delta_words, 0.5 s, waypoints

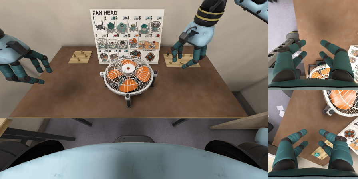R 197 243 298, 0 100 0, -61 0 80, 30, tips 19 -23 131, 19 23 131, -19 23 131, -19 -23 131. L -349 248 223, 0 100 0, 3 0 100, 36, tips 19 26 131, 19 -26 131, -19 -26 131, -19 26 131. Base. Head 0 57. Camera 445, 0 84 54, 100 0 0

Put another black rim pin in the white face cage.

R left 1 down 2 away 4 tipaway 0 open 1t500500500i500500500m500500500r500500500 L left 1 down 2 away 4 tipaway 0i500500500m500500500r500500500 B586538500
